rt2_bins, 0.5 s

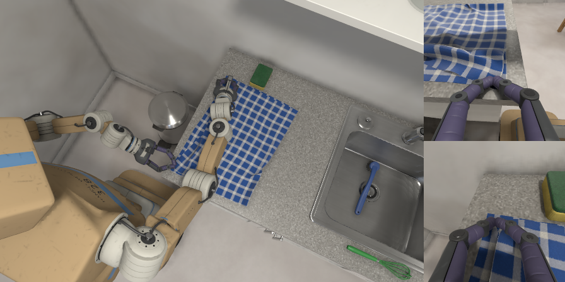R 692 -213 924, 81 22 -55, 18 -98 -12, 0, tips 0 -5 146, 0 6 146. L 283 -171 924, 6 -83 -56, -100 -7 0, 0, tips 0 4 146, 0 -7 147. Camera 141 -389 1956, 27 12 -96, 43 -90 1

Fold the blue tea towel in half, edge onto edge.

0 134 129 128 128 128 128 255 128 128 128 128 128 128 121 127 129 128 128 128 255 128 128 128 128 128 128
